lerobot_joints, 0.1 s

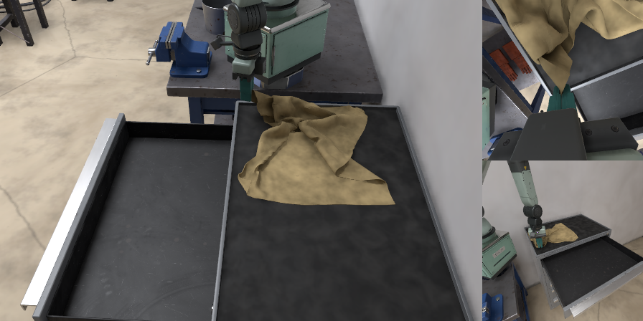R joints 64 33 8 143 -44 6 -43, 161 -273 170, 0 0 -100, 50 -86 0, 5. Camera 885 -938 850, -55 48 -68, 67 75 0
{"j1.pos": 63.9, "j2.pos": 33.4, "j3.pos": 8.0, "j4.pos": 142.7, "j5.pos": -44.1, "j6.pos": 5.8, "j7.pos": -43.5, "grip.pos": 5}

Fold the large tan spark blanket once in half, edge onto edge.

{"j1.pos": 57.5, "j2.pos": 37.9, "j3.pos": 0.4, "j4.pos": 142.0, "j5.pos": -45.4, "j6.pos": 0.0, "j7.pos": -41.9, "grip.pos": 0}
